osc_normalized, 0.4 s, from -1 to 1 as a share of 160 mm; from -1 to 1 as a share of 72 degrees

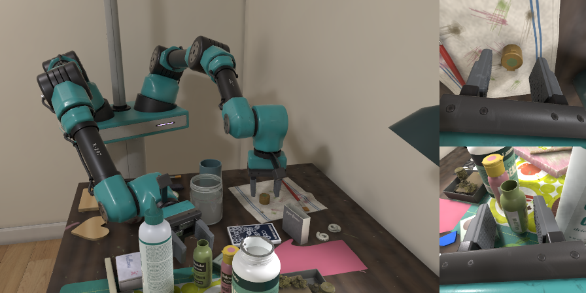R 977 -222 829, 99 3 -15, 3 -100 0, 50. L 836 75 798, 0 -1 -100, -57 -82 1, 50. Camera 1478 -510 1258, -77 53 -37, 56 83 1

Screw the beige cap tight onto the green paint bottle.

[0.139, 0.003, -0.079, 0.000, 0.001, -0.003, -0.07, 0.006, 0.002, -0.108, 0.000, 0.000, 0.000, -0.07]
